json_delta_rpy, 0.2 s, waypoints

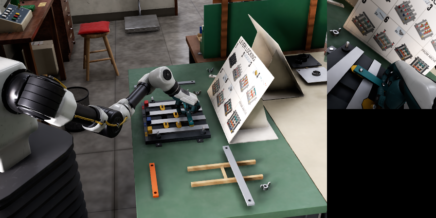R 651 -279 22, 1 1 -100, 59 -81 0, 6, tips 17 32 106, 18 61 108, 6 45 63, -10 43 56, -22 42 51. Base. Camera -562 -944 877, 72 47 -51, 52 -85 -5

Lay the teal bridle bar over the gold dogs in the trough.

{"arm": {"position": {"x": 0.0, "y": -0.7, "z": -1.9}, "rotation": {"roll": 0.1, "pitch": -0.2, "yaw": 0.2}, "grip": 0.00, "thumb": {"thumb_x": 0.0, "thumb_y": 4.0, "thumb_z": -2.0}, "index": {"index_x": 1.9, "index_y": -8.0, "index_z": -4.0}, "middle": {"middle_x": 0.0, "middle_y": 0.0, "middle_z": -0.1}, "ring": {"ring_x": -0.1, "ring_y": 0.2, "ring_z": -0.1}, "little": {"little_x": 0.5, "little_y": 0.1, "little_z": 0.3}}, "base": {"forward": 0.1, "left": 0.0, "turn_left": 0.0}}
